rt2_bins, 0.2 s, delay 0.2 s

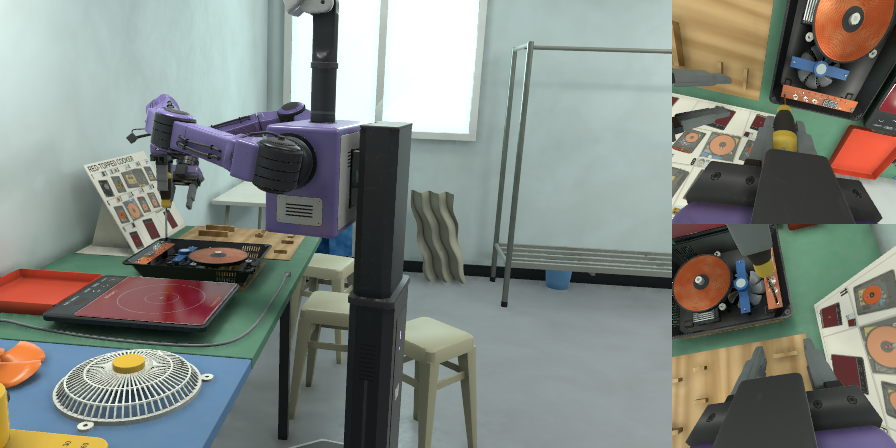R 569 -207 141, -10 57 -82, 98 18 0, 54. L 544 -92 216, 0 1 -100, -23 97 1, 29. Base. Camera -405 1426 510, 27 -94 -22, -96 -29 4

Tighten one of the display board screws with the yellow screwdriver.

0 128 128 128 128 128 128 108 127 128 128 128 129 38 255 128 128 128
